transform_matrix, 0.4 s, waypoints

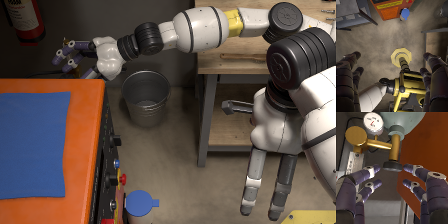R 1182 88 1018, 79 45 -42, -54 83 -14, 76, tips 29 -51 234, 29 51 235, -29 51 235, -29 -50 235. L 450 353 1315, 0 0 -100, 18 -98 0, 202, tips 29 117 235, 29 -117 234, -29 -117 234, -29 117 234. Camera 471 890 2169, 22 -55 -80, -93 -37 0
right matrix: -0.281 -0.545 0.790 1.182 -0.336 0.827 0.450 0.088 -0.899 -0.139 -0.416 1.018; gripper: 0.076; thumb: 0.029 -0.051 0.234; index: 0.029 0.051 0.235; middle: -0.029 0.051 0.235; ring: -0.029 -0.050 0.235
left matrix: 0.984 0.177 0.001 0.450 0.177 -0.984 0.000 0.353 0.001 0.000 -1.000 1.315; gripper: 0.202; thumb: 0.029 0.117 0.235; index: 0.029 -0.117 0.234; middle: -0.029 -0.117 0.234; ring: -0.029 0.117 0.234

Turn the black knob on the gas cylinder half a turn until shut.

right matrix: -0.281 -0.544 0.791 1.182 -0.335 0.828 0.451 0.088 -0.899 -0.138 -0.415 1.018; gripper: 0.045; thumb: 0.029 -0.037 0.235; index: 0.029 0.037 0.235; middle: -0.029 0.036 0.235; ring: -0.029 -0.036 0.235
left matrix: 0.984 0.177 0.001 0.450 0.177 -0.984 0.000 0.352 0.001 0.000 -1.000 1.315
